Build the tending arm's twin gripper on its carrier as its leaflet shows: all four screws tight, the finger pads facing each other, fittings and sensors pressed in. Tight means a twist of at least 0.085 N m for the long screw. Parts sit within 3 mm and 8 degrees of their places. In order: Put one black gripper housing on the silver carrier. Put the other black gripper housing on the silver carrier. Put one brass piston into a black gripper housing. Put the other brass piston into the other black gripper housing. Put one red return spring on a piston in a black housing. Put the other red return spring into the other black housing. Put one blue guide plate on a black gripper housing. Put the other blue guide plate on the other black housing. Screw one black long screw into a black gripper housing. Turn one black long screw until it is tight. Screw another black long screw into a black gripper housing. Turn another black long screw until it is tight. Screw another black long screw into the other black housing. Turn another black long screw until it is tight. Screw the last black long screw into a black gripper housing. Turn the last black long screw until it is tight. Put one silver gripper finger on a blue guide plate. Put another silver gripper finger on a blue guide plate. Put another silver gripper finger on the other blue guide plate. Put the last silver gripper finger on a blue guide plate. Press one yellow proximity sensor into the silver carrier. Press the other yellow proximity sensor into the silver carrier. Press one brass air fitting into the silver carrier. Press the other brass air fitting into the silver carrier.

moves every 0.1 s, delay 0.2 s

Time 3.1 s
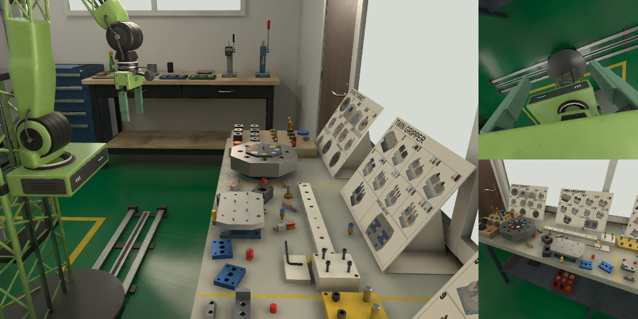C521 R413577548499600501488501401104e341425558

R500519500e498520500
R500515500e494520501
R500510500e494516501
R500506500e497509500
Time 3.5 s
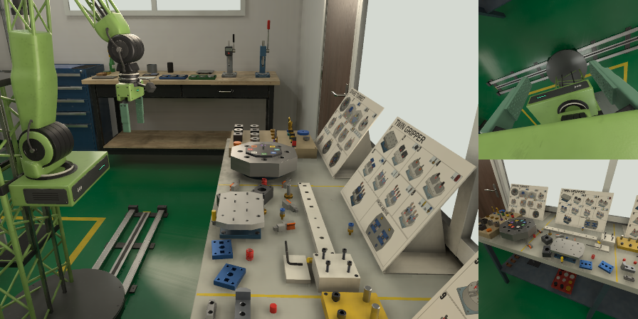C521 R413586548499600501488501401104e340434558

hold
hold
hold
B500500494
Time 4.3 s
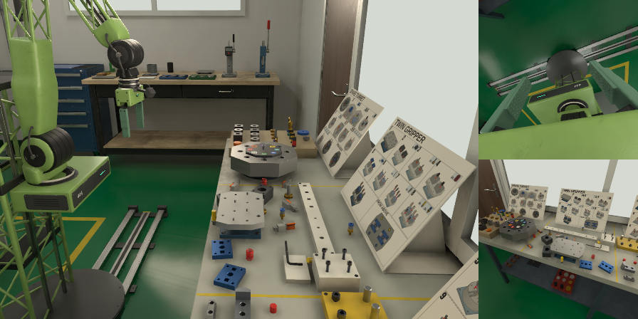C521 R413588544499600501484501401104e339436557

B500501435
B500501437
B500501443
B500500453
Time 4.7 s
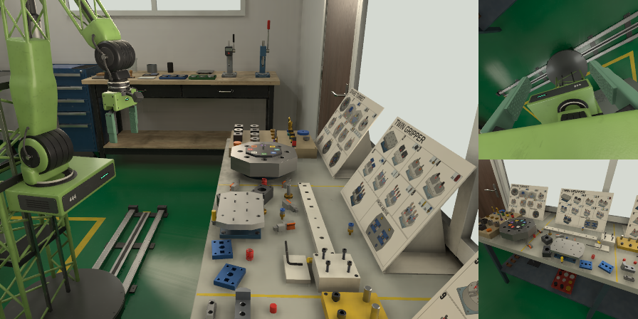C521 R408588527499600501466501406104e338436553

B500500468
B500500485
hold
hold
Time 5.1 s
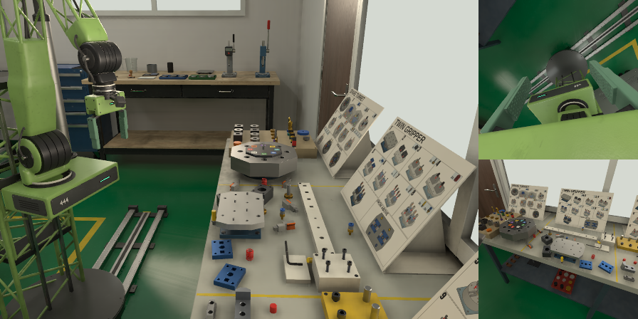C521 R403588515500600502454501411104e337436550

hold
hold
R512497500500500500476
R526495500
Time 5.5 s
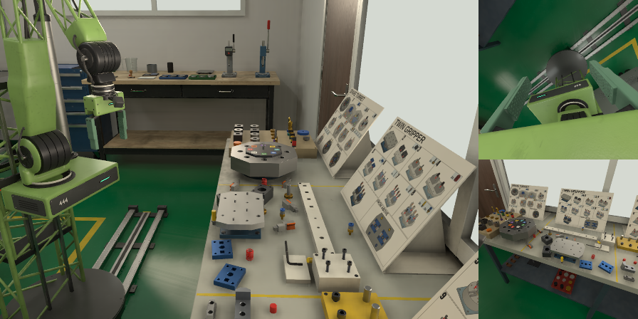C521 R403588515499600501454501411104e337436550

R540497500
R551500501
R558503500500501500500
R560505500
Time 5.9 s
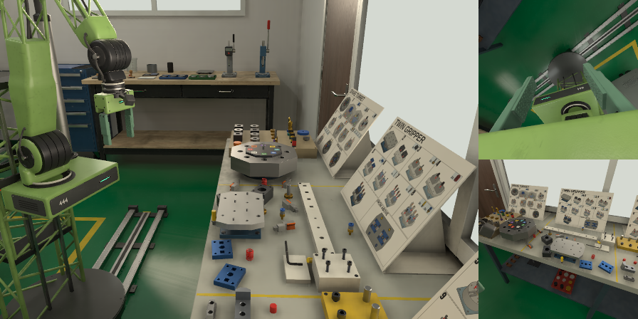C521 R419587515499600501454501411080e348437546

R560507500
R560509501
R559509501
R559510501
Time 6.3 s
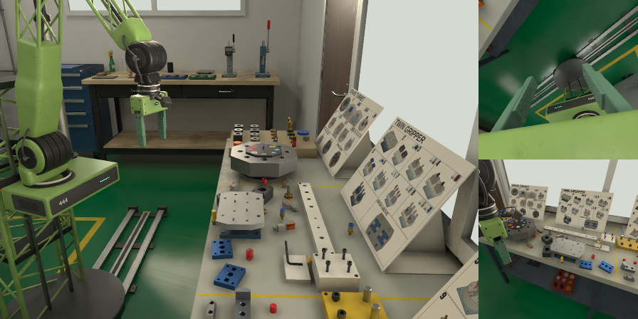C521 R442589515499600501453500412080e371441541

R559513500500501499500
R559515499
R558517500
R557518501
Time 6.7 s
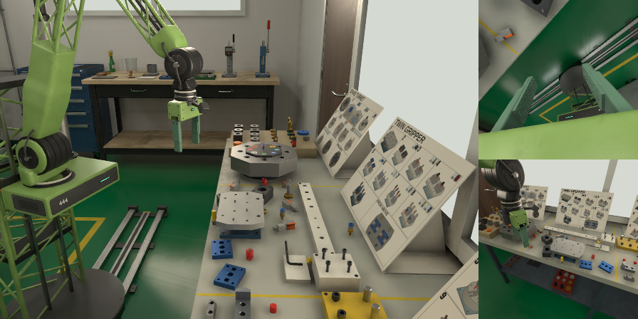C521 R468594515499600501453500412080e393449537

R557519501
R557521500
R555524499
R553527499500501499500
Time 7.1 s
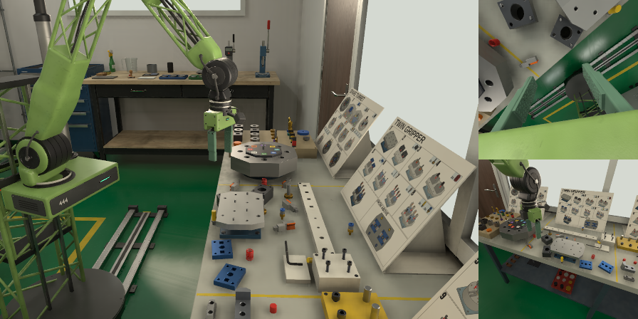C521 R494602516499600501453500412080e414460535

R547530499
R538533499
R523531499
R511526499
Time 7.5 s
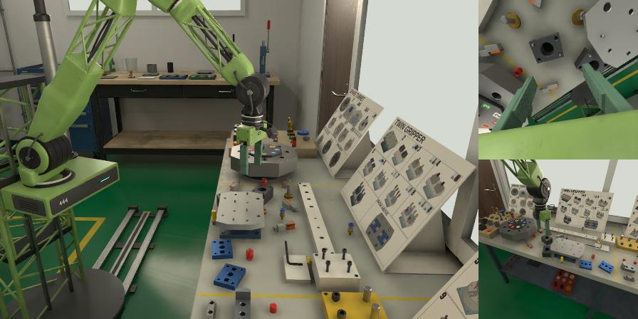C521 R515614515499600501452500412080e434474533

R504514499
R501505500
hold
R500500500
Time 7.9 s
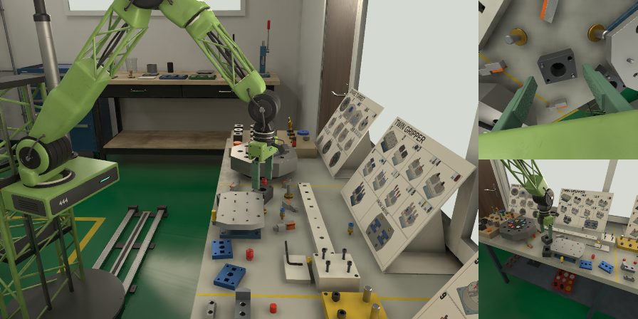C521 R520623515499600501452501412080e439478532

R500502499
R500508499
R500515498500500499500
R500519499
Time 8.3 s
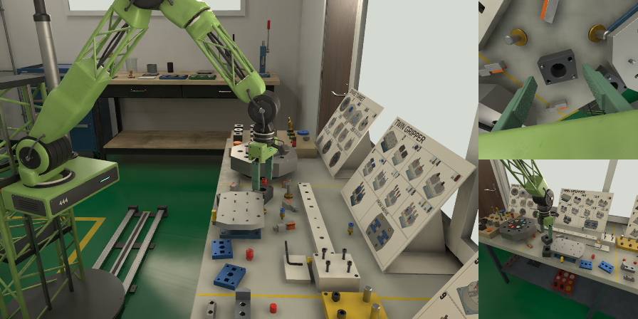C521 R520624515500600501452501412080e440479532

R499517500
R500514500
R500510499
R500505499
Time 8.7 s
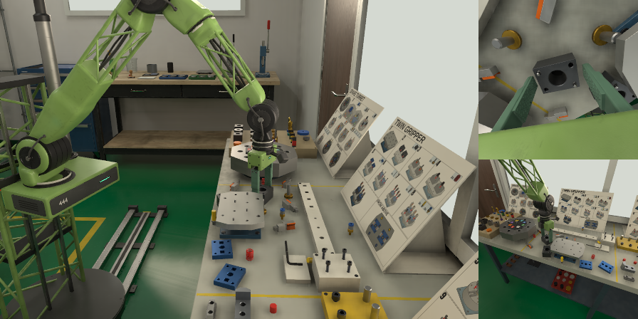C521 R520631515500600501452501412080e443482531

hold
hold
R500499500500500500477
hold
hold
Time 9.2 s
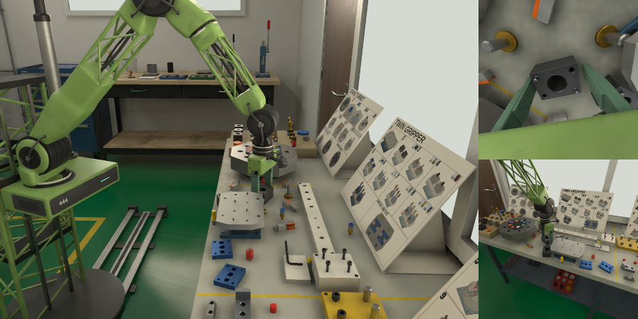C521 R520633515500600501452501412080e444483531

hold
hold
hold
hold
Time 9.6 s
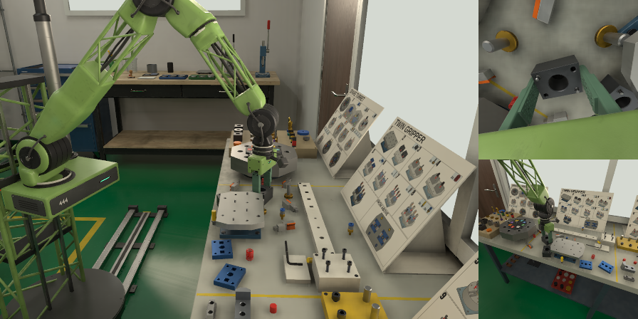C521 R520633515500600501452501412066e444483531

hold
R500498500
R500489499500499500500
R498476497500497500500
R492463488500493500500
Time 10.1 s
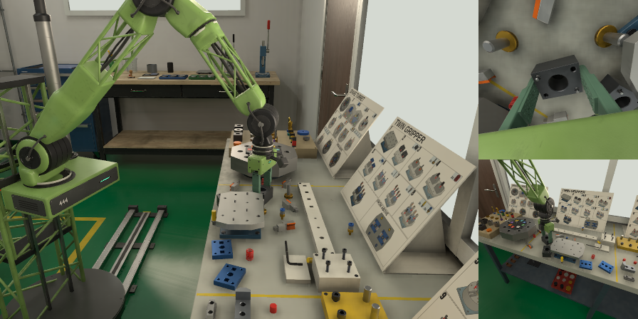C521 R520631514500600501452501412066e443482531

R487456478500489500500
R481459466500485501500
R477470458500482501500
R476485455500482501500
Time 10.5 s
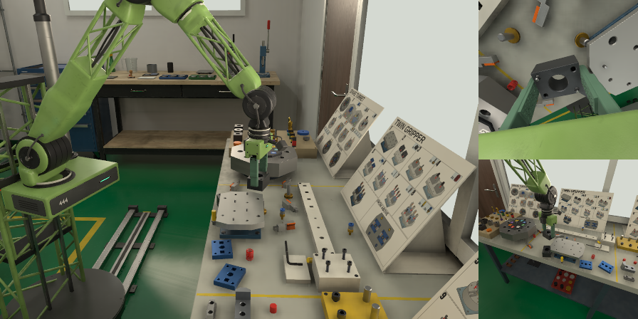C521 R513613503500600501471501404066e431473527

R477495459500482500500
R483507470500485500500
R489513480499490500500
R495510491499494501500
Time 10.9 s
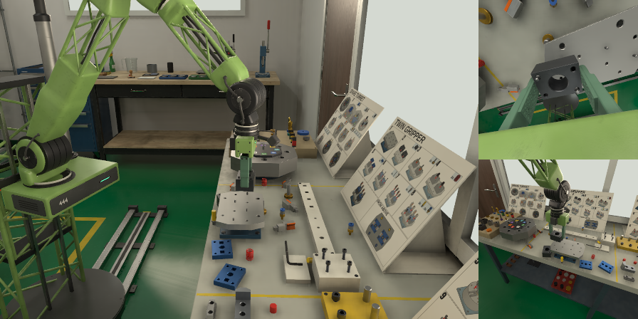C521 R504612488500600502495502400066e424470518

hold
R500499500500500500500
hold
hold
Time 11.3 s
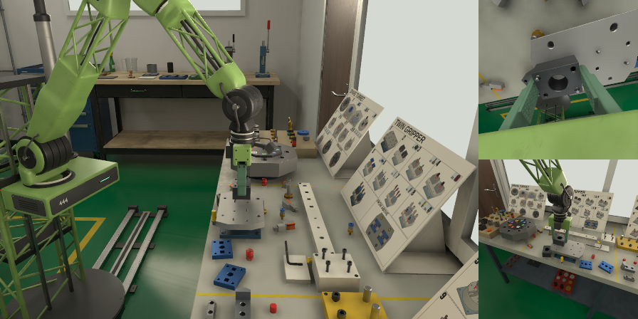C521 R504614486499600501498501400066e425471517

R500501501
R499502501
R499503501
R499504500
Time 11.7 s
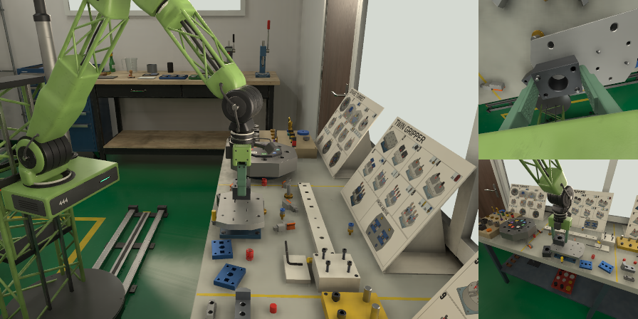C521 R503615487499600501498501400066e425471517

R500505500
R500505500
R499504501
hold
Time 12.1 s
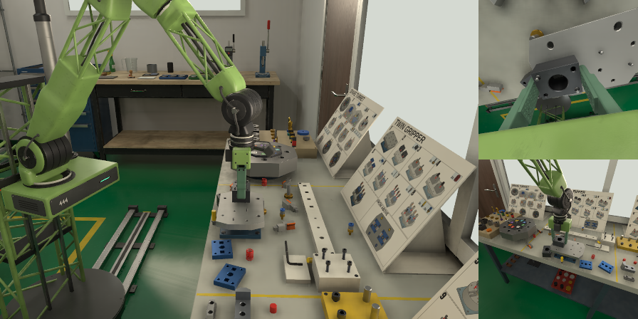C521 R503617487499600501498501400066e427472516

hold
R500499500500500500500
hold
hold
hold
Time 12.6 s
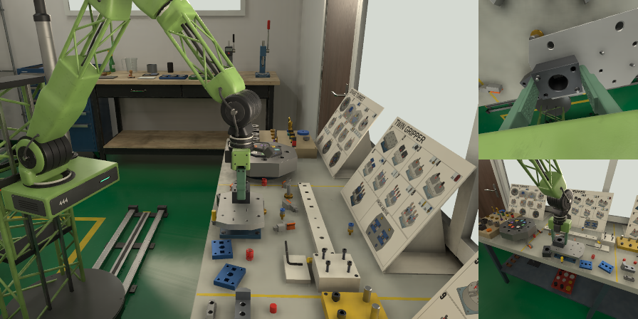C521 R503618487500600501498501400066e426472516

hold
R500500500500500500514
hold
hold
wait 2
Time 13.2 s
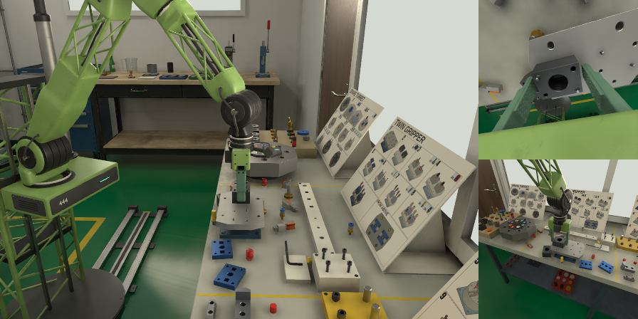C521 R503618487500600501498501400080e426472516

hold
R500495500
R501485500
R500477502501503500500
R497473506501508501500
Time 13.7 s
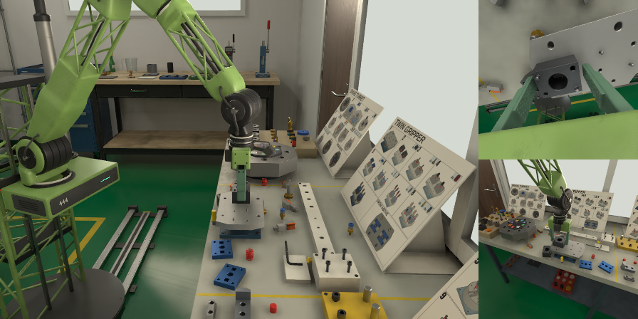C521 R503614487500600501498501400080e425471517

R494476509500515501500
R492486513500524500500
R491497514500530500500
R492503513500532500500
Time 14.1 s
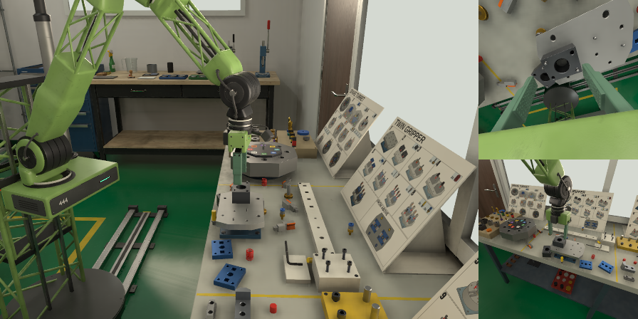C521 R501605491500600502469502405080e419466521

R493504513500532500500
R493508513500532500500
R492510513500533500500
R492514512501533500500
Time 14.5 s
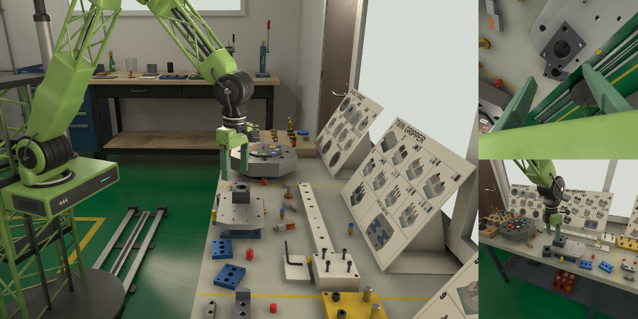C521 R498607495501600501432501427080e418464524

R493518512501529500500
R493524511500523501500
R494525510500516501500
R497524506500507500500
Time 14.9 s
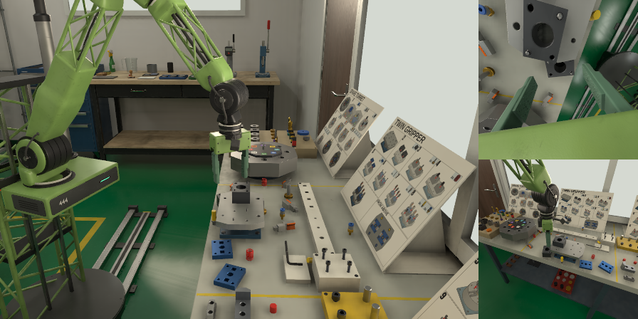C521 R494617501500600501406501465080e420466525

R500518502
hold
R500502500
hold
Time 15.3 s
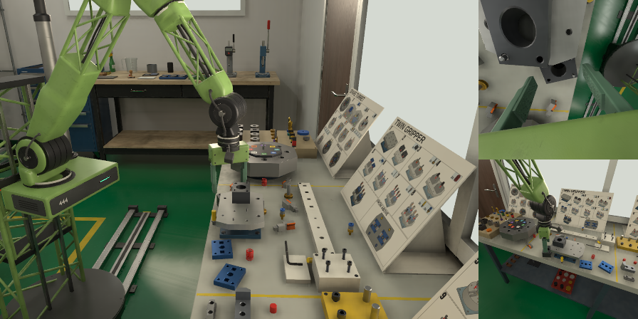C521 R493623502501600501405501469080e425469524

hold
R499508499
R499517499500499500500
R501521499
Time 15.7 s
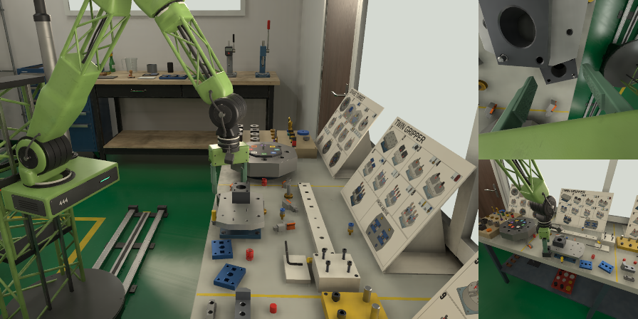C521 R493625501501600501405501468080e425469524

R501518500
R500513500
R500509500
hold
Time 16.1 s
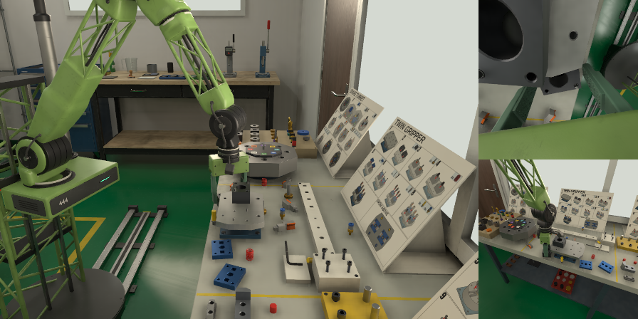C521 R493632501501600501405501468080e430473522

R500502500
hold
hold
R500500500500500500477
hold
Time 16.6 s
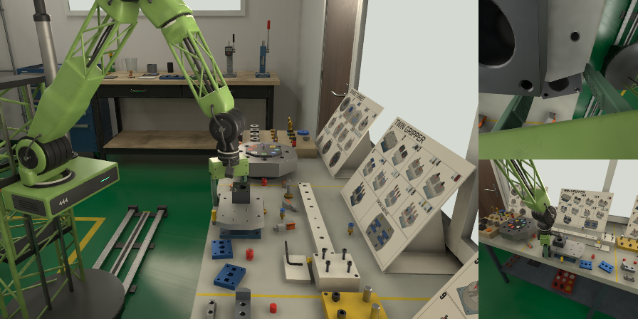C521 R493633501501600501405501468080e431474522

hold
hold
hold
hold
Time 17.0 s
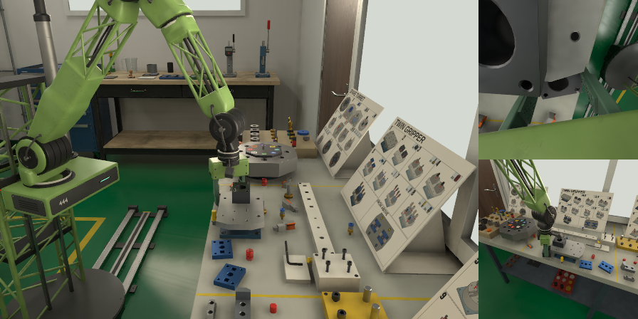C521 R493633501501600501405501468066e431474522

hold
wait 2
R500497500
R499495501
R498496503
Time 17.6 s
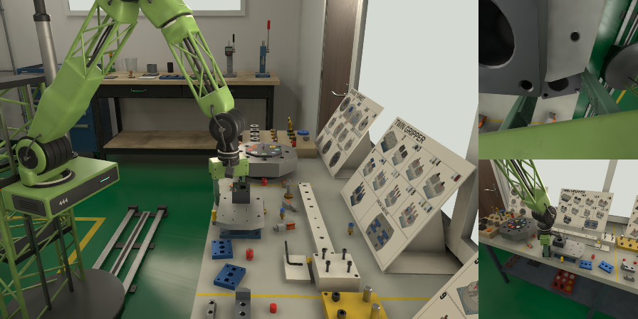C521 R493633501501600501405501468066e431474522

R497498505
R497498506
R497495506
R499485504
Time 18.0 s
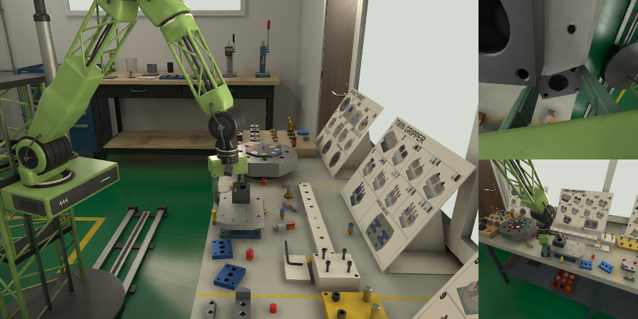C521 R492632503501600501405501468066e430473523

R500472502
R500457501
R501449499500498500500
R503449491500489500500
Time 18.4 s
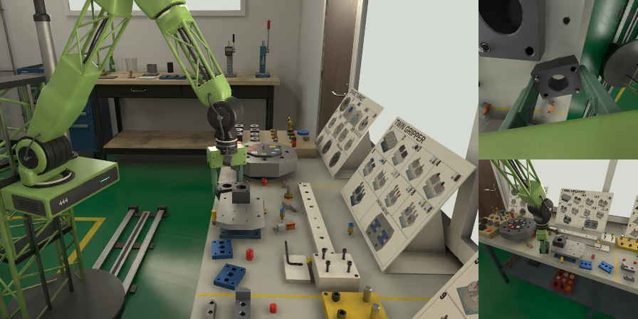C521 R492620504501600501405501468066e422467526

R505457480500480500500
R508470467500473500500
R509482459500469500500
R511493454500468500500
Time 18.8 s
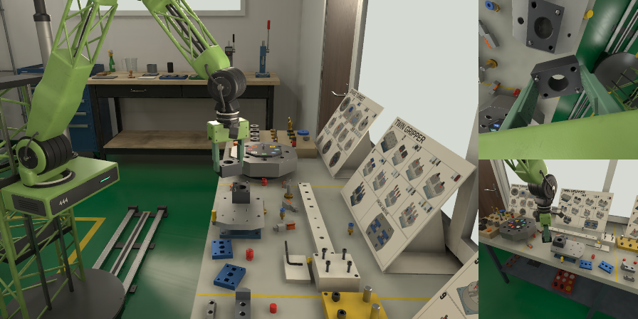C521 R494602496501600502418502443066e412461525

R511499453499468500500
R511506453499468500500
R511511454499469500500
R509519459500471500500
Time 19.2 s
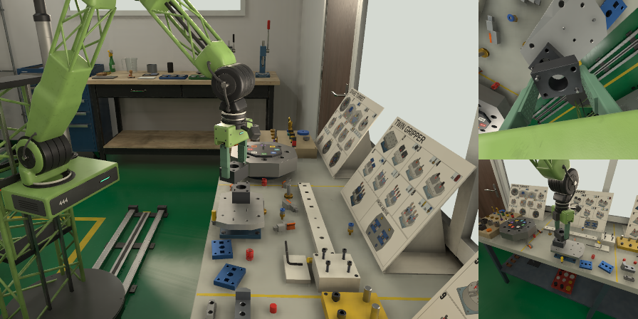C521 R499601477500600502455501411066e416465514

R506525466500474500500
R505526478499480499500
R503522491499487499500
R501511498500493500500
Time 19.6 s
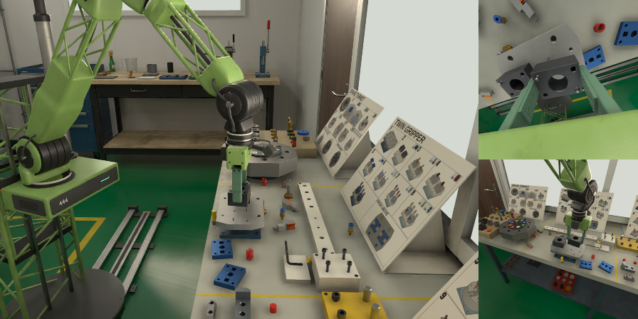C521 R502612462499600501494501400066e423474504

R500503499500498500500
hold
hold
R500500501
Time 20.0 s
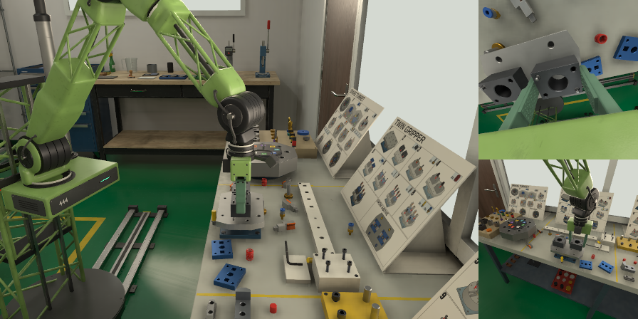C521 R503614462500600501498501400066e425475503

R499501501500500501500
R499502501500499501500
R499503500500499501500
R499504500
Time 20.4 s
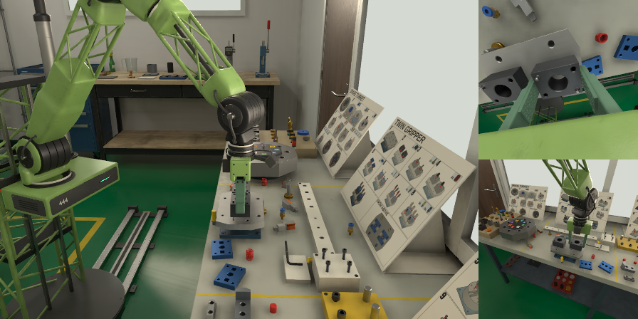C521 R502615462499600501499501400066e425475503

R500505500
R500505500
R499505500
hold
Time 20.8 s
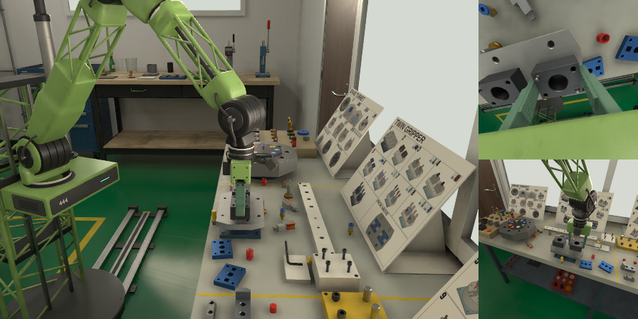C521 R502617462498600501499501400066e426476502

hold
R500499500500500500500
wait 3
R500500500500500500514
R500500500500500500510
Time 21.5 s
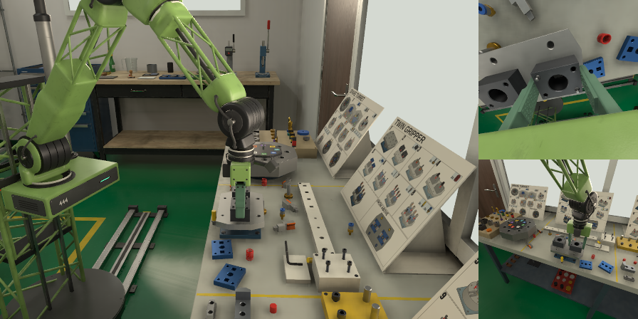C521 R502618462499600501499501400066e426477502

hold
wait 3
R500499500
R499489500
R500477502
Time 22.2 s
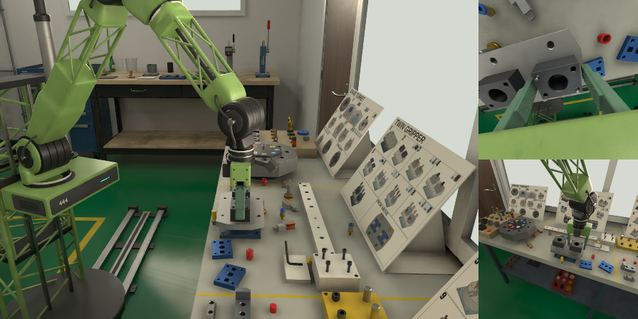C521 R502618462499600501499501400076e426477502

R508474514
R519480528
R528488540
R532494545
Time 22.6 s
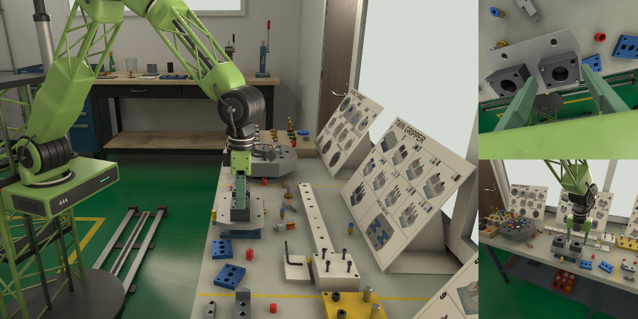C521 R506608468499600501499501400076e424473508

R534499548
R535502548501500500500
R533505548
R533509547
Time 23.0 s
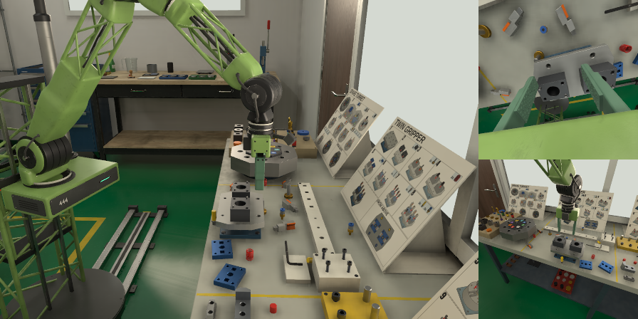C521 R521607488498600501499501400076e432475519

R532512547
R531517547
R527523541
R522528532
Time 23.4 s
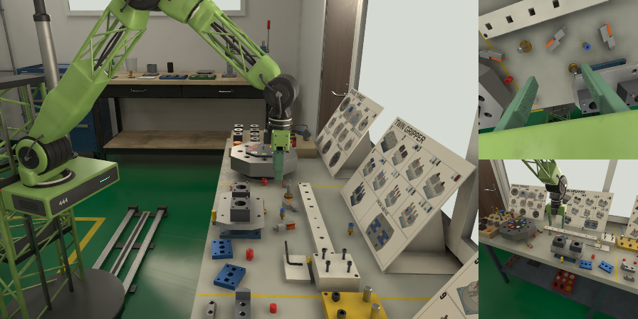C521 R535612509498600501499501400076e443482529

R514527520
R507523511500500499500
R502513504
hold
